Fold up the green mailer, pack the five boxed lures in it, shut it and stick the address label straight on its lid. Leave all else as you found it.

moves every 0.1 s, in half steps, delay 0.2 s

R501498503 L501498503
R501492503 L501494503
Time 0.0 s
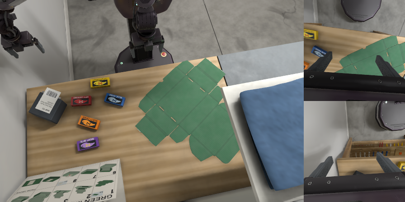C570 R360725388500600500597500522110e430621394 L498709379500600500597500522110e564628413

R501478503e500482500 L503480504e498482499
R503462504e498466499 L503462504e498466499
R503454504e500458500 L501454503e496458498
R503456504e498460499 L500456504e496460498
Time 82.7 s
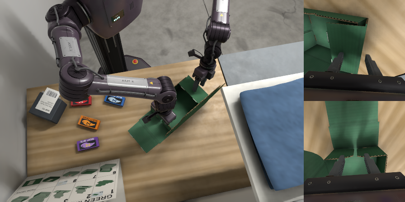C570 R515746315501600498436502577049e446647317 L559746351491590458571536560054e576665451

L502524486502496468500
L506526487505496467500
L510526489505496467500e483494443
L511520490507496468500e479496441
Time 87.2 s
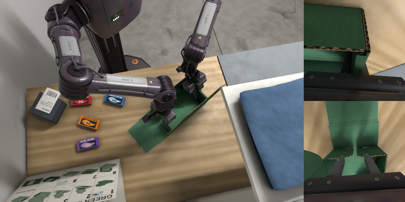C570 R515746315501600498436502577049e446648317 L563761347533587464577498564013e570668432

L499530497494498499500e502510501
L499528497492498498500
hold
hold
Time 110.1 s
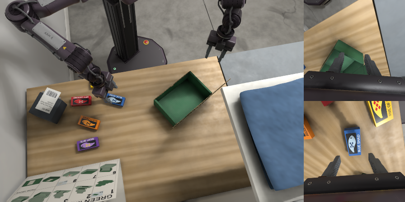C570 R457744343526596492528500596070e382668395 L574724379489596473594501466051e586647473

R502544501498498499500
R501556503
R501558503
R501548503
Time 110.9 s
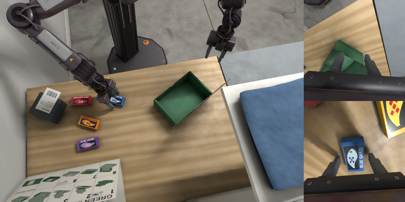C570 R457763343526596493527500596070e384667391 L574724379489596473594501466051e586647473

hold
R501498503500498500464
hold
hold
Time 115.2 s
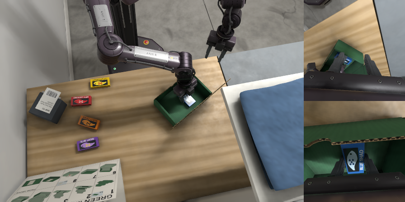C570 R547762344518596479577500564044e464673362 L574724379489596473594501466051e586647473

hold
hold
hold
hold
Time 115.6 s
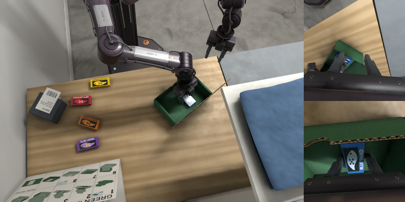C570 R547762344518596479577500564070e464673362 L574724379489596473594501466051e586647473

hold
R498488504e506488501
R498468504
R499434502
R498400504
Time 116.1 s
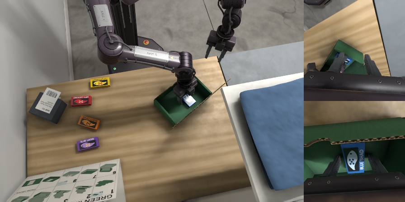C570 R547760344518596479577500564070e463670362 L574724379489596473594501466051e586647473

R478396509500494500500
R444426515499486502500
R413458520499478502500
R390482523500472500500e385490496
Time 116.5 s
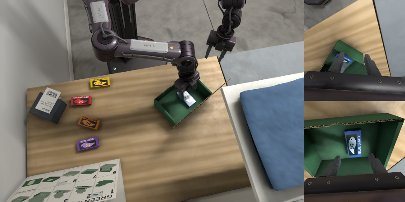C570 R544741345519596479575500566070e455663360 L574724379489596473594502466051e586647473

R376496523500468500500
R372500527502466501500
R373502530502466501500
R375502529500466500500
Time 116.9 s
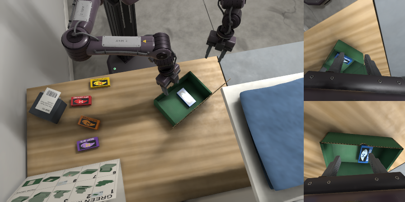C570 R519737350523596483559500581070e426663362 L574724379489596473594501466051e586647473

R376500527500466500500
R374500527501466503500
R373500526501466503500
R373500526500468500500
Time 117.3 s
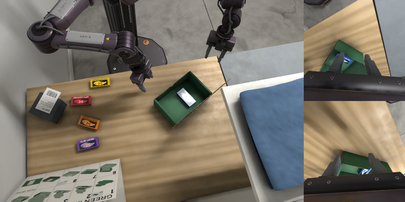C570 R491737356526596490536500593070e397666377 L574724379489596473594501466051e586647473

R376500527500468500500
R377500530502466501500e435482609
R380500529502466501500e448452604
R382502526499468502500e469438594
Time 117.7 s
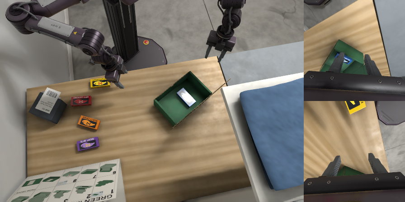C570 R463737361528596497511500599070e377666402 L574724379489596473594501466051e586647473

R402514520499474502500e480452570
R436534514500484500500
R465534508500492500500
R488516503
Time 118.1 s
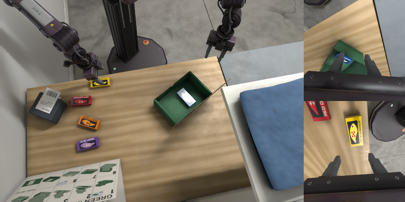C570 R440740366528596503489500599070e373656419 L574723380489596473594501466051e586647472

R496502503
hold
R500498504
R501502503
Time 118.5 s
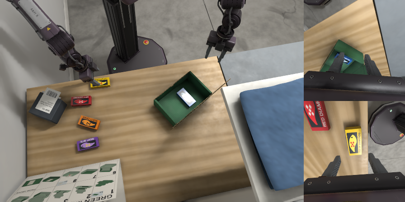C570 R437744366528596503487500599070e372655419 L574724379489596473594501466051e586647472

R501510503
R499524502
R499538502
R500550504
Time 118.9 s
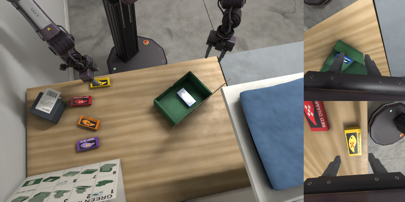C570 R437746366528596503487500599070e373655418 L574724379489596473594501466051e586647472

R500558504499500502500
R501554503e508512469
R501542503e508514475
R499526502e502506486
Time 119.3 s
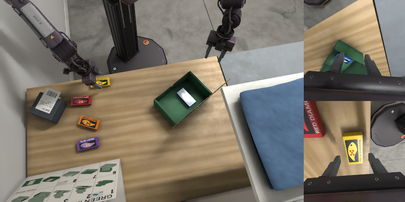C570 R437758367527596504487500599070e374657413 L574724379489596473594501466051e586647472

R498510504e501504494
hold
hold
hold
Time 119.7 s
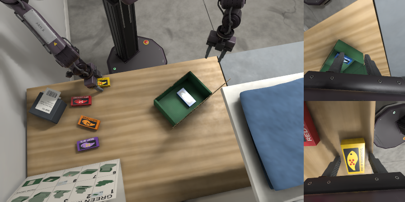C570 R437763366527596503487500599070e374658412 L574724379489596473594501466051e586647473

R499498502500500500464
hold
hold
hold
hold
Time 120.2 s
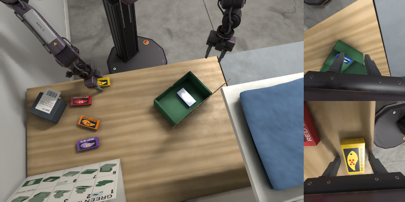C570 R437763366527596503487500599064e374658412 L574724379489596473594501466051e586647472

hold
hold
hold
R501482503
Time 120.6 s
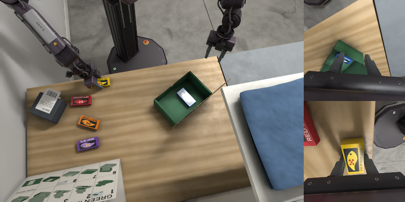C570 R437763367527596503487500599043e374657412 L574724379489596473594501466051e586647472

R501450503
R501420503
R505402503500502500500
R524408496500508500500e500506504
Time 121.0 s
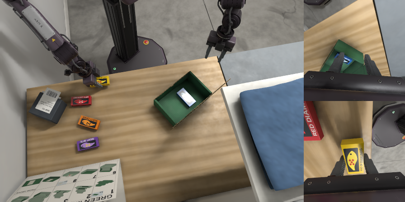C570 R437753366527596503487501599043e373656416 L574724379489596473594501466051e586647473

R553434486502514501500
R581462474503522499500
R605486466501530498500
R615496464498534499500
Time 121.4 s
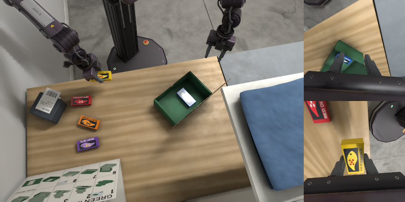C570 R448738363527596501498500600043e374658411 L574723380489596473594501466051e586647472

R615498464498534499500
R612498465500534500500
R612496465500534500500
R610496464498534499500
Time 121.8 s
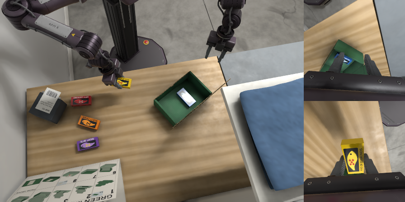C570 R473738354526596494524499597043e387663387 L574724379489596473594501466051e586647473

R609498466498534499500e604522417
R612498465498534499500e615514426
R613496463498534499500e625514438
R612498465500534500500e623506450
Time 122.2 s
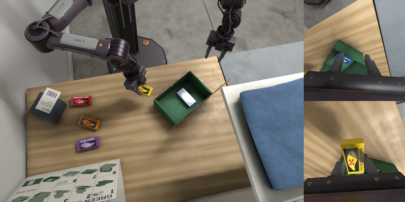C570 R498738345524596487548500587043e410668368 L574724379489596473594501466051e586647473

R613498467500534500500e629482462
R607500467498532499500e627468474
R597504469498530499500e619478488
R571524476498524499500e593500496
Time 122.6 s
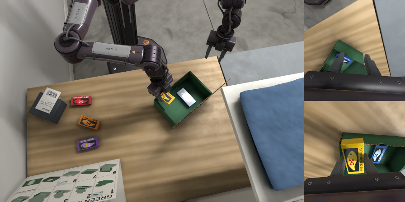C570 R523738337519596482569500572043e437665360 L574724379489596473594501466051e586646473

R536554490498512499500
R508574497498504499500
R496582498
R496572500
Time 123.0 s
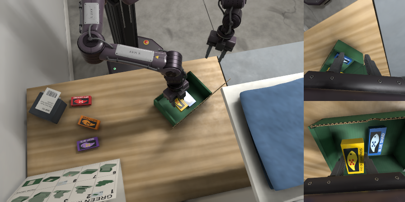C570 R534749333517596479577500564043e450668360 L574724379489596473594501466051e586647473

R496554503
R498530504
R500510504
hold
